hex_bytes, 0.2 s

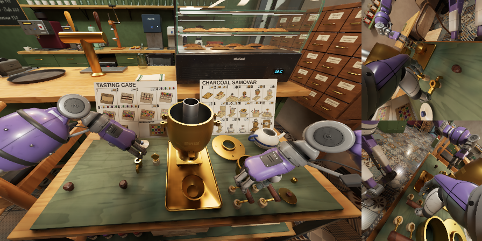R 218 385 173, 0 100 0, -100 0 -5, 35, tips 15 22 124, 24 72 125, 6 72 125, -10 40 66. L -182 366 290, 11 96 27, -93 0 36, 64, tips 15 -7 125, 23 -87 125, 6 -86 125, -10 -40 66. Base. Head -8 37. Camera 478, 0 60 80, 100 0 0

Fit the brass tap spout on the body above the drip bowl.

800800800800800800A1780080080080080080080080080080080080082D7E18D9800800800559800800800800800800800800800800800800800800800800800
